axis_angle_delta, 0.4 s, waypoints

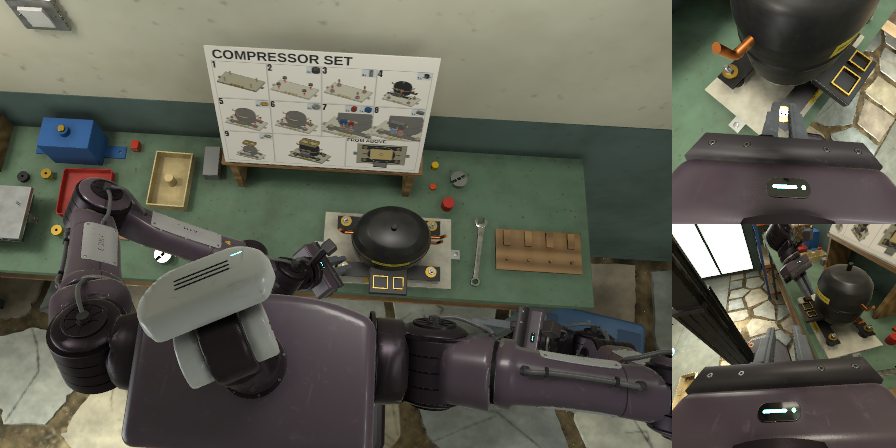R 174 -368 190, 19 90 -40, 98 -21 0, 24. L 328 -102 59, 36 -54 -76, -83 -56 0, 12. Base. Camera -10 -103 1339, 32 2 -95, 5 -100 0

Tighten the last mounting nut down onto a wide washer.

right position: 0.0 0.0 0.0
left position: 0.0 -0.1 -0.1; rotation: 0.00 0.00 -1.00 17.2; gripper: 0.0
base: 0.0 0.0 0.0
